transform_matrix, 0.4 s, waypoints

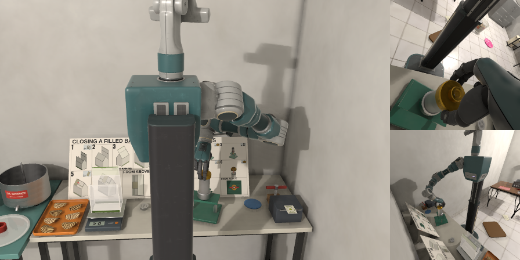R 372 -144 970, 0 0 -100, -94 35 0, 53, tips 15 10 125, 24 78 126, 6 78 126, -10 40 66, -22 39 59. Base. Camera -869 -4 1688, 92 -7 -38, -7 -100 2
matrix: -0.347 -0.938 -0.002 0.372 -0.938 0.347 -0.004 -0.144 0.005 0.000 -1.000 0.970; gripper: 0.053; thumb: 0.015 0.010 0.125; index: 0.024 0.078 0.126; middle: 0.006 0.078 0.126; ring: -0.010 0.040 0.066; little: -0.022 0.039 0.059
base: 0.000 0.000 0.000

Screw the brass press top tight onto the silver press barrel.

matrix: -0.918 -0.397 0.010 0.373 -0.397 0.918 -0.011 -0.145 -0.005 -0.014 -1.000 0.969; gripper: 0.038; thumb: 0.016 0.026 0.123; index: 0.023 0.074 0.124; middle: 0.006 0.073 0.124; ring: -0.010 0.040 0.063; little: -0.021 0.039 0.057
